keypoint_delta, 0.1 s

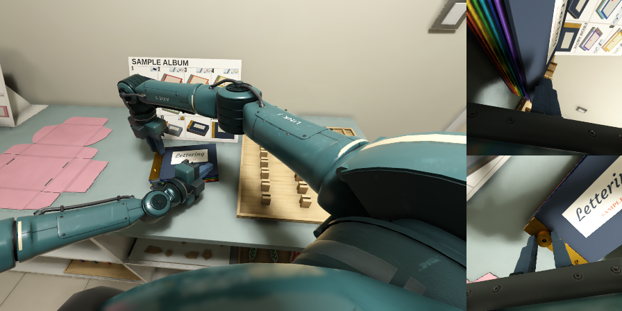R -254 423 469, 0 100 0, 88 0 -47, 24. L -77 435 397, 49 27 83, 9 -96 26, 0. Base. Head -36 44. Camera 485, 0 69 72, 100 0 0

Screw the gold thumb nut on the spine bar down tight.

R500500501520500507480500493 L500501500499502499499502499 B500500500
